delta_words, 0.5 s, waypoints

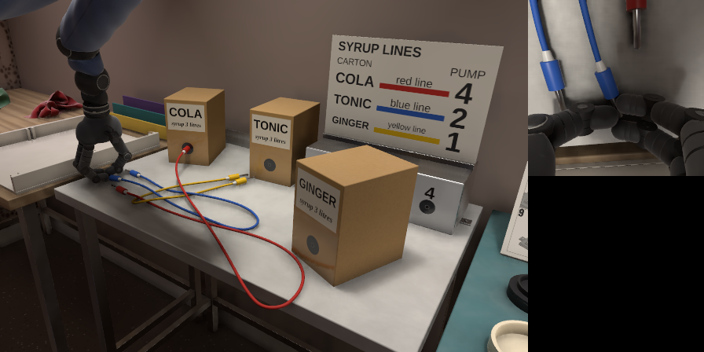R -414 440 993, -5 99 10, -73 3 -68, 0, tips 0 -9 158, 15 9 159, -15 6 159. Base. Camera 1295, 1 40 92, 100 -2 0

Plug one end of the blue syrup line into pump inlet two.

R left 22 down 2 near 2 tipaway 0t500502499i500497499m500499500 B500500500
